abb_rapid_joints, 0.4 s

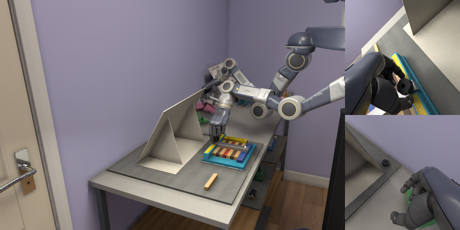R joints 43 33 14 99 23 -104 -16, 421 -486 164, 11 24 -97, 91 -42 0, 26, tips 15 18 125, 15 75 125, 6 43 74, -10 40 66, -21 39 60. L joints -54 63 -7 30 -31 -98 97, 489 -183 82, 0 0 -100, -72 -69 0, 23, tips 15 -20 124, 15 -74 126, 6 -43 74, -10 -41 65, -22 -40 59. Torso joints 632. Base. Camera 903 924 596, -18 -93 -32, -98 20 -4
T_ROB_R: MoveAbsJ [43.2,32.9,14.5,99.3,22.7,-103.6,-16.2], vmax, fine, tool0;
T_ROB_R: g_MoveTo 26.3;
T_ROB_R: Set_thumb [15.0,17.8,124.5];
T_ROB_R: Set_index [15.1,74.9,125.1];
T_ROB_R: Set_middle [6.5,43.4,74.1];
T_ROB_R: Set_ring [-9.9,39.9,66.1];
T_ROB_R: Set_little [-21.4,38.7,59.8];
T_ROB_L: MoveAbsJ [-53.9,63.0,-6.5,29.5,-31.0,-98.4,97.3], vmax, fine, tool0;
T_ROB_L: g_MoveTo 23.2;
T_ROB_L: Set_thumb [15.0,-20.1,124.1];
T_ROB_L: Set_index [15.4,-73.5,125.6];
T_ROB_L: Set_middle [6.0,-43.1,73.8];
T_ROB_L: Set_ring [-10.2,-40.9,65.2];
T_ROB_L: Set_little [-21.8,-39.6,59.0];
Set_torso [632.0];
Set_base [0.0,0.0,0.0];

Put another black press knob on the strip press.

T_ROB_R: g_MoveTo 26.6;
T_ROB_R: Set_thumb [15.1,17.9,124.5];
T_ROB_R: Set_middle [6.5,43.4,74.2];
T_ROB_R: Set_ring [-9.9,39.9,66.0];
T_ROB_R: Set_little [-21.2,38.6,59.8];
T_ROB_L: MoveAbsJ [-53.8,62.6,-6.7,30.1,-30.9,-98.2,96.4], vmax, fine, tool0;
T_ROB_L: g_MoveTo 15.6;
T_ROB_L: Set_thumb [15.0,-25.1,124.6];
T_ROB_L: Set_index [15.5,-65.9,125.6];
T_ROB_L: Set_middle [6.0,-43.2,74.1];
T_ROB_L: Set_ring [-10.2,-39.9,65.9];
T_ROB_L: Set_little [-20.8,-38.6,59.7];
